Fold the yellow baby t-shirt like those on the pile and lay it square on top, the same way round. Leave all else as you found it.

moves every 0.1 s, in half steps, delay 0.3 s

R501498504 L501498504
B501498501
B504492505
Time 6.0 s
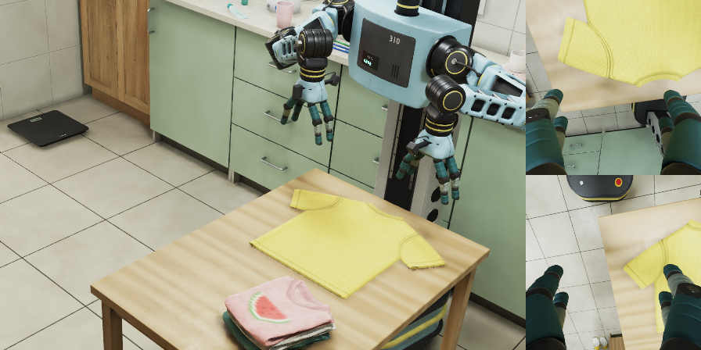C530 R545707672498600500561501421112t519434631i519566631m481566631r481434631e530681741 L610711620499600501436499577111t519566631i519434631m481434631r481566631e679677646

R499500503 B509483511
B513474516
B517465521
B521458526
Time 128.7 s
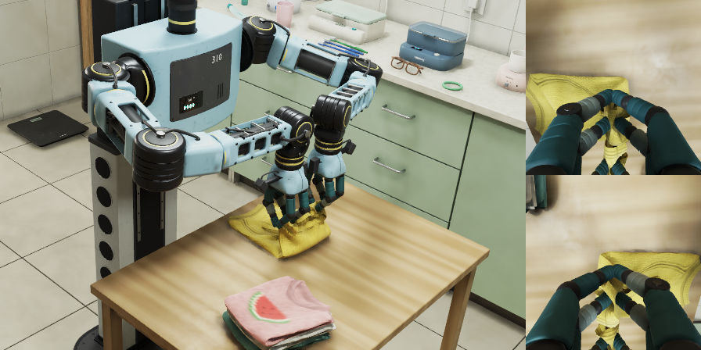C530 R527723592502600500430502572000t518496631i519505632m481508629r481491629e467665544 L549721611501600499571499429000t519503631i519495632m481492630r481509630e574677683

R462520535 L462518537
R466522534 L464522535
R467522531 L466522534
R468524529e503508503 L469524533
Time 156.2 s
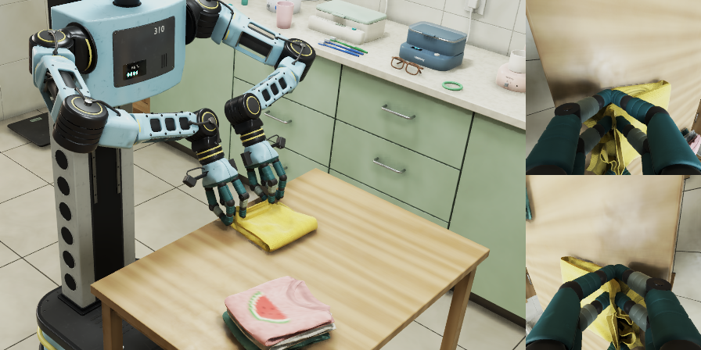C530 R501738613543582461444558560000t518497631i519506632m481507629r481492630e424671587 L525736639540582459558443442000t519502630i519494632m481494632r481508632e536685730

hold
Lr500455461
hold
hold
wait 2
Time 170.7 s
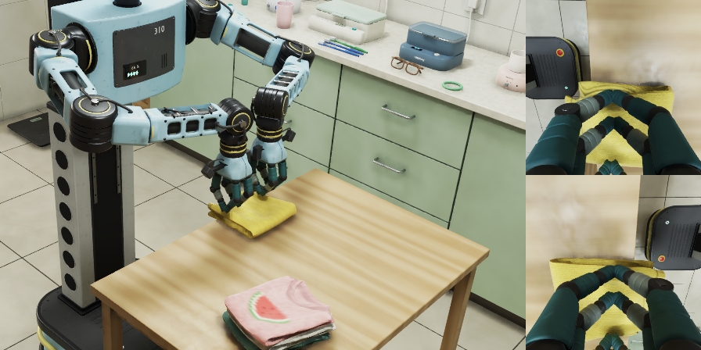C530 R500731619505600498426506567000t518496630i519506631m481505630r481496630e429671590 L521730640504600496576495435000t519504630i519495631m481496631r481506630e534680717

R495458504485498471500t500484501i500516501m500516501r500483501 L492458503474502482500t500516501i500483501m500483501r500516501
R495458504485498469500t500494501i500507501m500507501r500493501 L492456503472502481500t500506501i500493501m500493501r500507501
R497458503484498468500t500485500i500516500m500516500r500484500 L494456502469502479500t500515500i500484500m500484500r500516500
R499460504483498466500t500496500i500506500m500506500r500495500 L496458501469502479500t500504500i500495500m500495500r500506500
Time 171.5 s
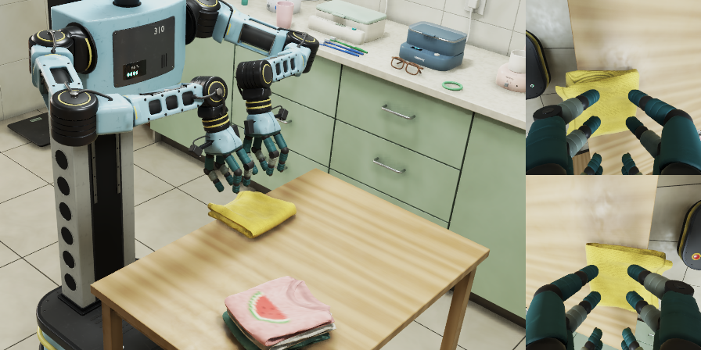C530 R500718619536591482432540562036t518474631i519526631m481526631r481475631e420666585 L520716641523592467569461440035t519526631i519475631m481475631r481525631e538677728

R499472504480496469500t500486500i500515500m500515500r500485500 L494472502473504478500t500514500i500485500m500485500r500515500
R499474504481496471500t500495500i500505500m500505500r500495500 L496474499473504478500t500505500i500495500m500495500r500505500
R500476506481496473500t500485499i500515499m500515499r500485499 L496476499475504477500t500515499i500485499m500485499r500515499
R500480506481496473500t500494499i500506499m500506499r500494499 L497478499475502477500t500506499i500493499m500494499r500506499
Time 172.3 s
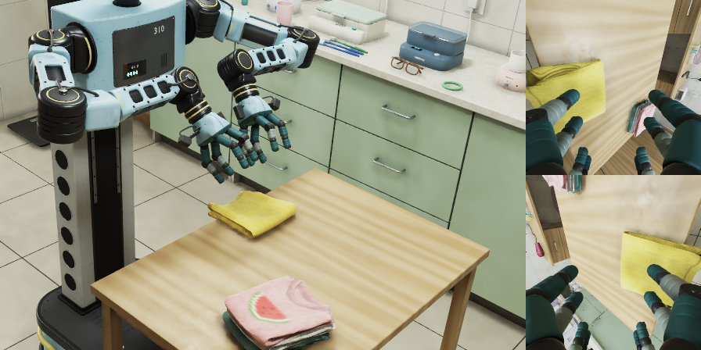C530 R502709620566567466449573546083t518450631i519549631m481549631r481451631e415665583 L520707640543568440552427455083t519550631i519451631m481451631r481549631e538677736

R501488502487498481500t500491500i500510500m500510500r500490500 L499490498484502485500t500509500i500490500m500490500r500510500e505484507
R501492502488498485500 L497490497485502488500e508464499
R501494502491498486500t500495500i500506500m500506500r500494500 L492492495488504490500t500505500i500494500m500494500r500506500e516420486
R499494503493498488500 L497494499490502491500e515388477
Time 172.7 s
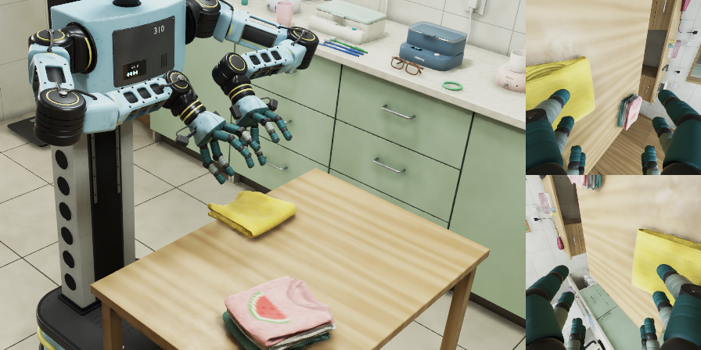C530 R502706620574556462458582539105t518439631i519560631m481560631r481440632e415666583 L519705640548556432543418463105t519561631i519440632m481440632r481560631e538678738

R499496503495498491500 L501498502493500494500e509404478
L504498505
hold
hold
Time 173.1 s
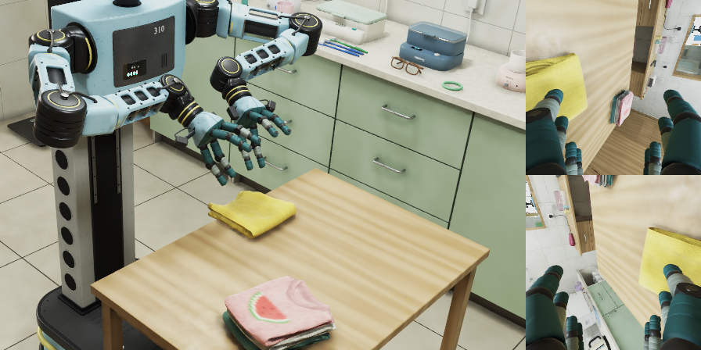C530 R503705620578548460464587534112t518434631i519566631m481566631r481434631e414667583 L519704639550548428538413468111t519566631i519434631m481434631r481566631e540663735

hold
B499500500
B491500500
B476500500
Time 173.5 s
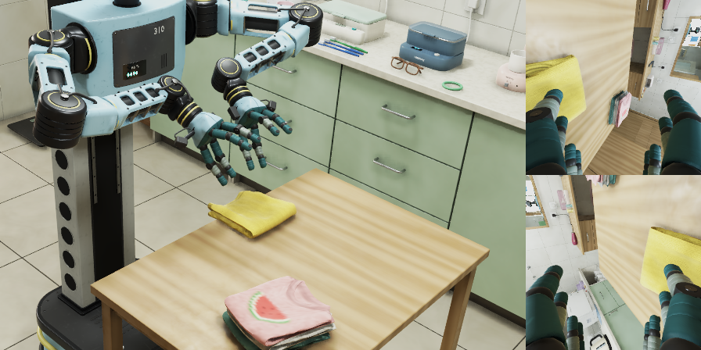C530 R503705620578548460464587534112t518434631i519567631m481566631r481434631e415667583 L520704640550548428538413468111t519566631i519433631m481434631r481566631e540661735

R493496505 B460500499
B449500499
B447500499
B454500500
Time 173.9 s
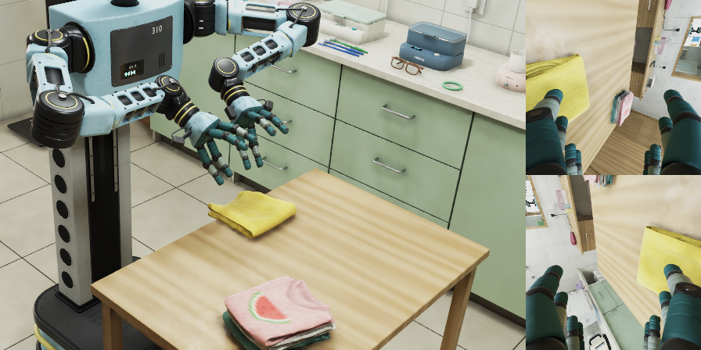C530 R497706625578548460464587534112t518434631i519567631m481566631r481434631e408667588 L514704644550549428538413468111t519566631i519433631m481434632r481566631e534661741

B468500500
B486500500
hold
hold
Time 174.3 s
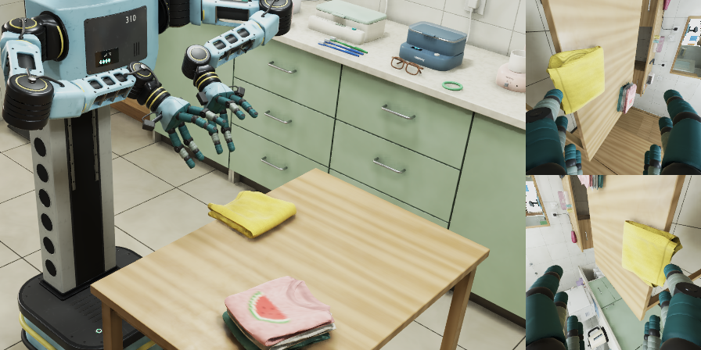C530 R481704638579547460465587534112t518434631i519567631m481566631r481434631e394667601 L498703658550548428538413469111t519566631i519433631m481434632r481566631e520661753

hold
hold
hold
hold
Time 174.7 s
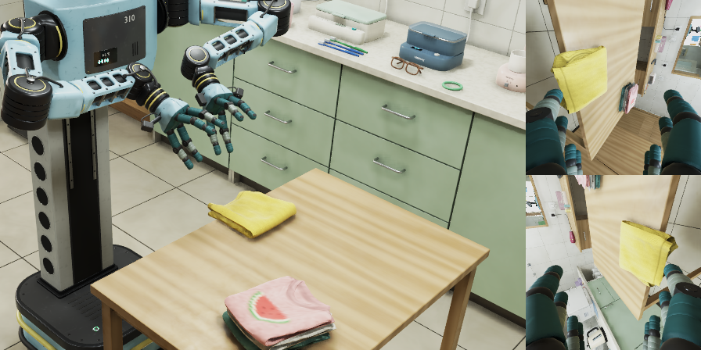C530 R482706637578548460464587534112t518434631i519567631m481566631r481434631e393667601 L499704657550549428538413468111t519566631i519433631m481434632r481566631e520661753

hold
hold
R498506501e500506500 L498506501e500506500
R497516503e500518500 L497516503e500518500
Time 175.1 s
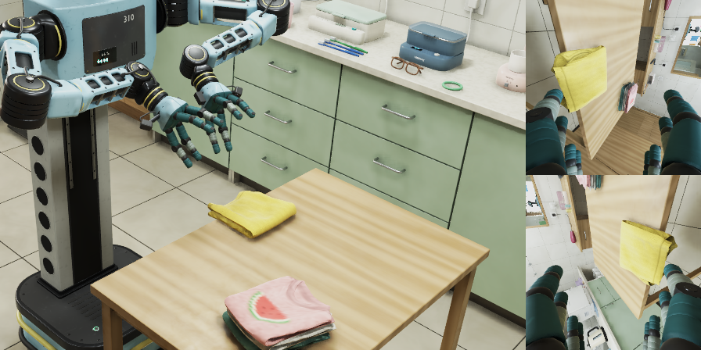C530 R482705638578548460464587534112t518434631i519567631m481566631r481434631e393667601 L498704657550548428538413468111t519566631i519433631m481434632r481566631e520661753

R497532503e500534500 L497532503e500534500
R498548501e500548500 L498548501e500548500
R500562500e500558500 L500562500e501550496
R500564500e500560500 L500564500e500548494
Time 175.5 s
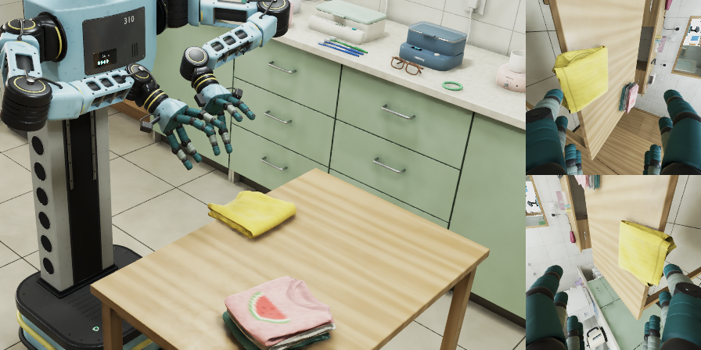C530 R481708638578548460464587534112t518434631i519567631m481566631r481434631e393670601 L498706658550548428538413468111t519566631i519433631m481434632r481566631e520664753

R498558501e500558500 L498558501e501548496
R496556501e500556500 L498556501e499550498
R496554501e500556500 L496554501e500560500
R498556501e500558500 L498556501e500558500
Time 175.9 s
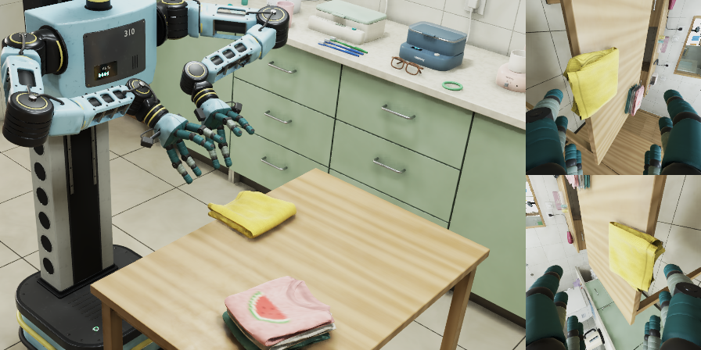C530 R482718638578548460464587534112t518434631i519567631m481566631r481434631e393680601 L498717657550548428538413468111t519566631i519433631m481434632r481566631e520672752

R498558501e500558500 L499558503e500556500
R498558501e500558500 L499558503e500556500
R498558501e500558500 L498558501e500558500
R499556503e500560500 L498556501e500560500
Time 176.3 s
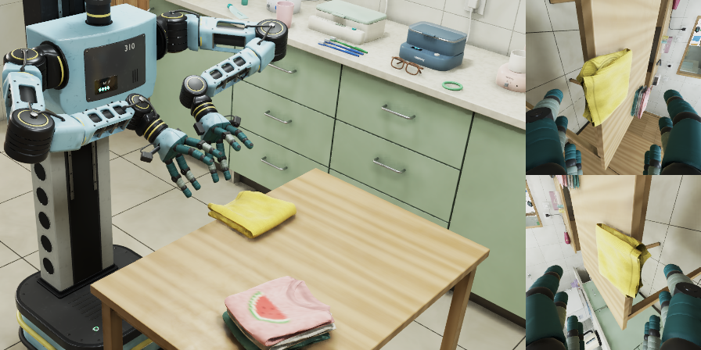C530 R481728638578548460464587534112t518434631i519567631m481566631r481434631e393689601 L498726657550548428538413468111t519566631i519433631m481434632r481566631e519682752

R499552503e500556500 L498552501e501562502
R499546503e500552500 L498546501e499564504
R498536501e499542498 L498536501e500554506
Re500528500
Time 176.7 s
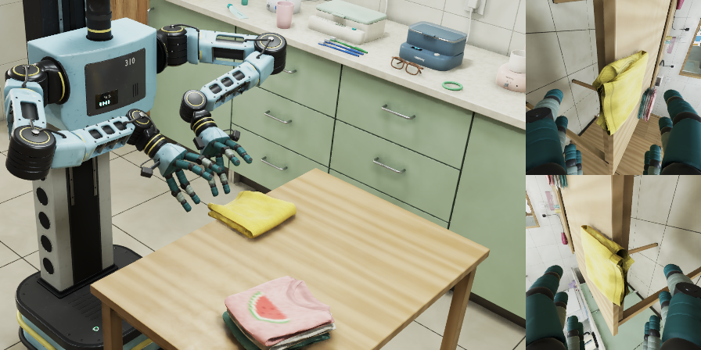C530 R481738638578548460464587534112t518434631i519567631m481566631r481434631e393699601 L498736658550548428538413468111t519566631i519433631m481434632r481566631e520692752

hold
hold
hold
hold
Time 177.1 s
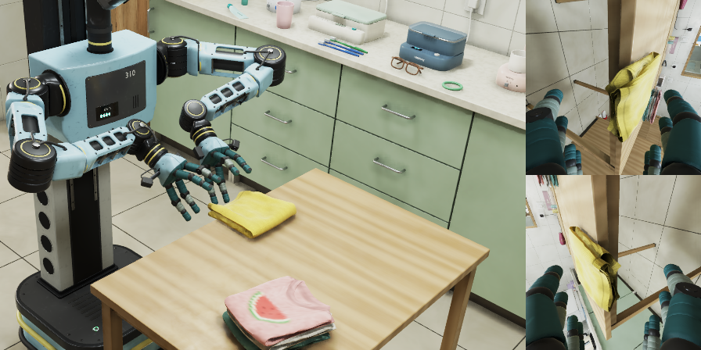C530 R481742638578548460464587534112t518434631i519567631m481566631r481434631e393705601 L498741657550548428538413468111t519566631i519433631m481434632r481566631e520698753

R504506499 L502504499e501494497
R508510497 L503508497e499484492
R511514496 L505512492e502466487
R512514493502498499500 L509514488500502500500e497454480
R514514491 L510514486e495444474
